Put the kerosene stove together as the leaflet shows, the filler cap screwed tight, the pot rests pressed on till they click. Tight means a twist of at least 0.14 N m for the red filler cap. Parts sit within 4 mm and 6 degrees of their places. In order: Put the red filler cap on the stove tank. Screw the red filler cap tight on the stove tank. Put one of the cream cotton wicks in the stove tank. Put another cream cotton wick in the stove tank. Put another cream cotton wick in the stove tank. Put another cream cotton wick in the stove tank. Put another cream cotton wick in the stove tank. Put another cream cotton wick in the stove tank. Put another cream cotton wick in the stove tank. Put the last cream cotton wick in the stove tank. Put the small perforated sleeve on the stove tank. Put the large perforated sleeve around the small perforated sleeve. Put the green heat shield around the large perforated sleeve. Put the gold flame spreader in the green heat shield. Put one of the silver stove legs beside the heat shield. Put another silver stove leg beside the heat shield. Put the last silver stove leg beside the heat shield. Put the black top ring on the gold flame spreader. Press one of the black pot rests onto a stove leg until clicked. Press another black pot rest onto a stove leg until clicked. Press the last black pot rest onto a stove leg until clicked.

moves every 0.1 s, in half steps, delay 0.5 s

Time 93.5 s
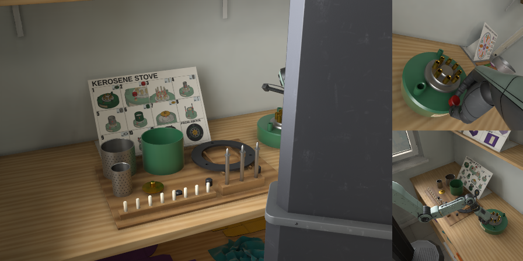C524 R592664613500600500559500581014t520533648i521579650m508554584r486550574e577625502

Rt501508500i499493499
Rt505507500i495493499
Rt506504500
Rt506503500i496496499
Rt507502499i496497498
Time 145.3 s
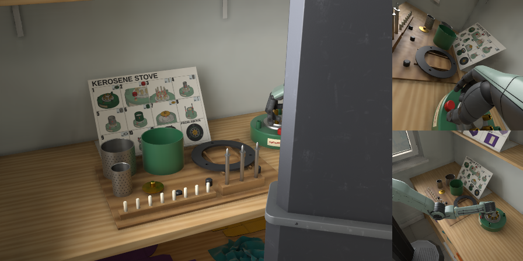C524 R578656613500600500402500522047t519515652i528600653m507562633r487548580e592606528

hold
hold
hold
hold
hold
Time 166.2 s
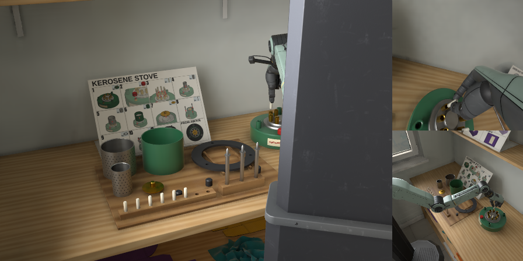C524 R573644642500600500518500598000t520543648i522566650m508554576r486552568e575607528

R500528500
R499526497
R499522497
R500512500
R500504500
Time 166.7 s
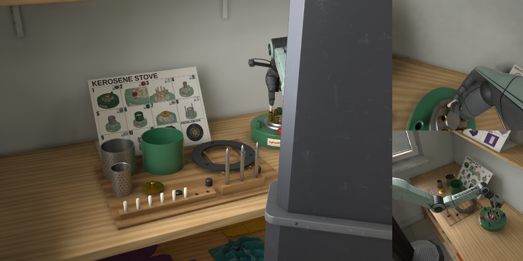C524 R573647643500600500518500598000t520543648i522566650m508554576r486552568e575607528

hold
hold
Rt502507498i501494498
Rt500502499i500498499
Rt500499500i500501500
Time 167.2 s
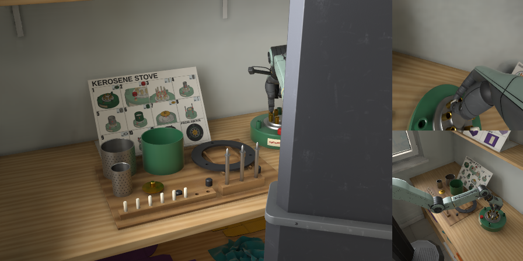C524 R573653643500600500518500598000t520543648i522566650m508554576r486552568e575608527

hold
Rt500499500
Ri500501500
Rt500497500i499503500
Rt500497500i499504500
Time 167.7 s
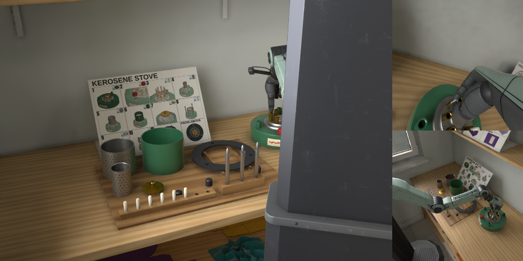C524 R573653643500600500518500598000t520542648i522567650m508554576r486552568e575608527

Ri499504500m500500502r500499502
Rt501500500r500497507
R500496500i500502500m500499508r500497508
R500480500m500499505r500498508
R496464494t500499500i500502500m500497506
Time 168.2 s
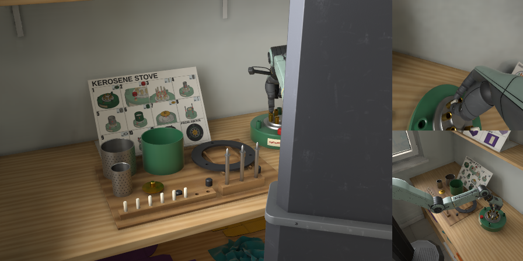C524 R573653643500600500518500598002t519540648i522569650m508554576r486552568e575608527

R480470470500496500500m500498505r500500503
R463486444500490500500
R449498425500486500500m499501502r500500501
R444506416498484499500m499501501
R441512411498484499500m500501501
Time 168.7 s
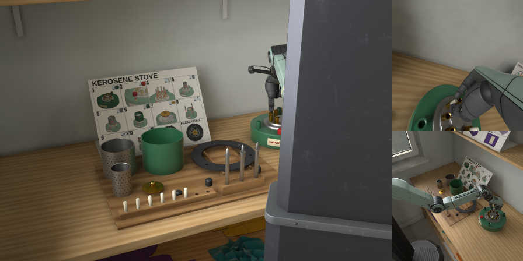C524 R573652643500600500518500598005t520538648i521574650m508553583r486549576e575608527

R441512411498484499500m500501502
R441512411497484501500
R441510413497484501500m500501501
R441510411497482501500
R441512411497482501500
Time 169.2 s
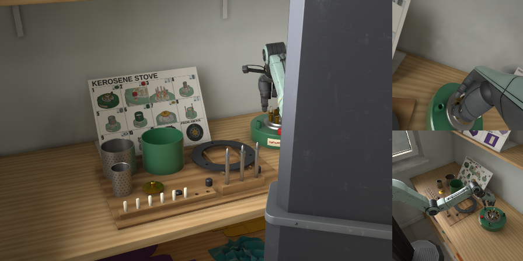C524 R562648627500600501508499600006t520538648i521575650m508551588r486548579e572618515

R441512413497484501500
R441510413497484501500
R441510411498484499500
R441512411498484499500
R441512411497484501500
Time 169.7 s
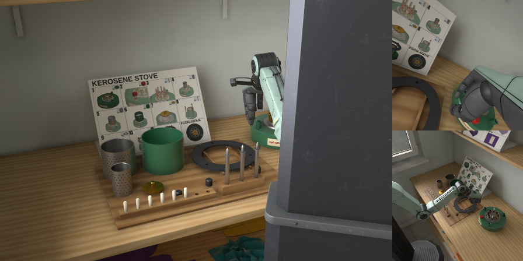C524 R546650603500600501493499600007t520538648i521575650m508552590r486548579e569628495

R441510413497484501500
R441510413497484501500
R443510412497484501500
R443510412497482501500
R441510413497482501500
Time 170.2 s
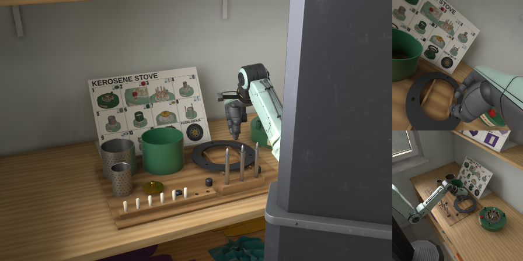C524 R530653579501600501478499598007t520538648i521575650m508553590r486548579e569633478

R441510413499484502500
R441512411499484502500
R441512411497484501500
R444510416497484501500
R451512426497486501500
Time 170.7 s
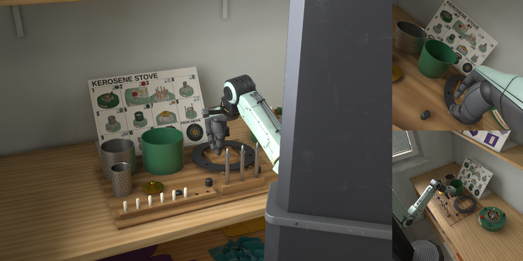C524 R514655555500600501463499593007t520538648i521575650m508553590r486548579e573635464

R458516439497488501500
R476522464
R491524485
R499516497499498502500
R500506500
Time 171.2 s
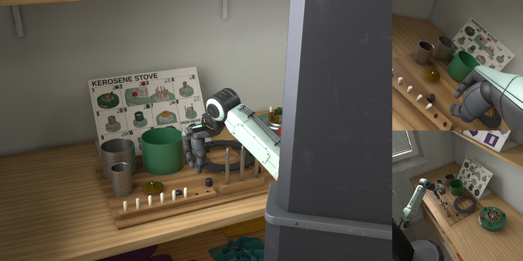C524 R498658531500600501450499587007t520538648i521575650m508553590r486548579e578635457

hold
hold
R500516500
R501532498
R501536498
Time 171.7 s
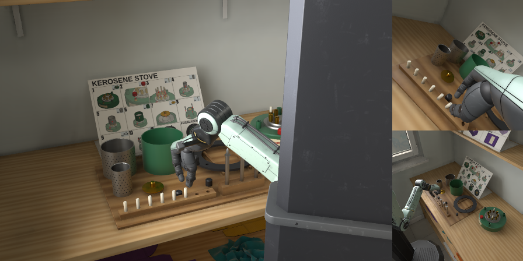C524 R492663523500600500445500584007t520538648i521575650m508553590r486548579e580635456

R501528498500500500500
R501516498
hold
hold
Ri500498500
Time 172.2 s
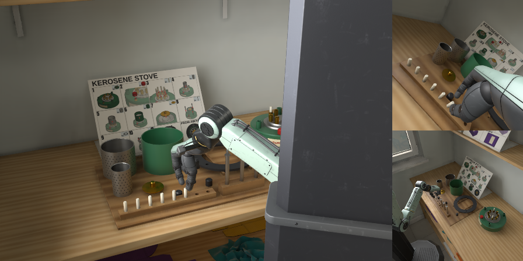C524 R492666522500600500445500584007t520538648i521575650m508553590r486548579e582635455

Rt500504500i500495500
hold
Ri501495500
Rt500503500i501495500
Rt500503500i501495500
R500496500t500499500i500499500
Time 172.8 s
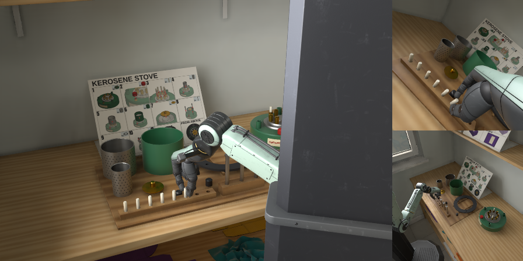C524 R492670522500600500445500584007t520538648i521575650m508553590r486548579e583635454

R500480500t500503499i500496498m500500499r500500499
R500462504t501507498i501492497m500499496r500500497
R513450521t501510497i502491497r500500496
R529446540i501492497m500500496r500500496
R542450561t501510497i501492497m500500496r500500497
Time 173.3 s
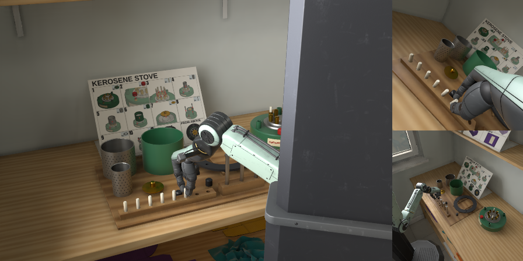C524 R492670522500600500445500584000t520542649i522568651m508553590r486548579e583635454

R552458573m500500496r500500497
R554462578t502509498m500500496r500501497
R554462578m500500496r500501497
R556462579m500500496r500501497
R556462579501498498500
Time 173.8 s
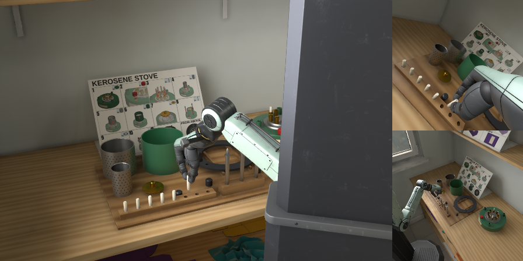C524 R495660527499600500445499584000t519543648i522566650m508552585r486548575e580635456

R556464579m500501497r500501497
R557466582
R557472582
R557478582
R559486583
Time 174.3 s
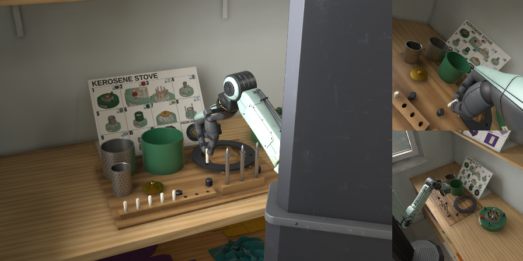C524 R510649548499600500445500583000t519543648i522567650m508552579r486550570e573635464

R560492585
R560496585
R560498585
R558498584
R560498585503498499500
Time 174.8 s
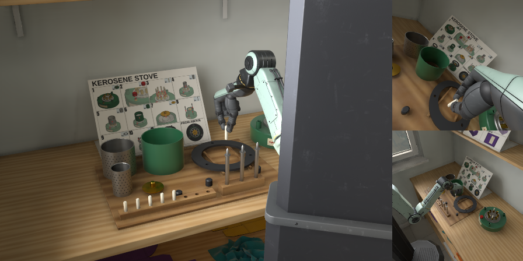C524 R526640570499600500444500583000t519543648i522567650m508553576r486551568e570632481

R560500585
R560500585
R559500583
R558500584
R558500584t503509497m500501500r500501500
